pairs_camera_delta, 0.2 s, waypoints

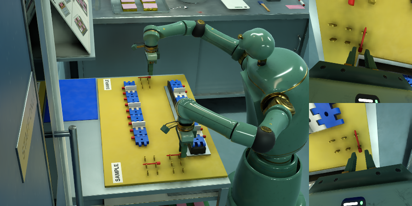R -22 -164 2081, -4 84 55, -15 -55 82, 25. L 112 194 1592, -4 84 55, -15 -55 82, 25. Base. Camera 1083, 4 -83 -56

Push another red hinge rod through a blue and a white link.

R: position x=+0 y=+0 z=+0 rotation rx=+0.1 ry=+0.6 rz=+0.1 | L: position x=+0 y=+6 z=+4 rotation rx=+0.1 ry=-0.1 rz=+0.6 | base forward=+0 left=+0 turn_left=+0.0
